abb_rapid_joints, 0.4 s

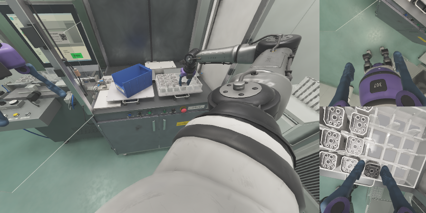R joints 66 102 -85 91 -95 60 -141, 341 -701 55, 18 -18 -97, -71 -71 0, 42. L joints 109 4 -83 80 -72 101 -102, 443 -38 308, 0 0 -100, 0 -100 0, 100. Torso joints 230. Camera 88 -65 492, 42 -57 -71, -81 -59 0
T_ROB_R: MoveAbsJ [66.4,101.5,-85.3,91.4,-95.3,59.6,-141.5], vmax, fine, tool0;
T_ROB_R: g_MoveTo 41.6;
T_ROB_L: MoveAbsJ [109.4,4.3,-83.3,79.7,-72.1,101.0,-101.7], vmax, fine, tool0;
T_ROB_L: g_MoveTo 100.0;
Set_torso [230.5];

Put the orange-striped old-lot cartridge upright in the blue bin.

T_ROB_R: g_MoveTo 27.6;
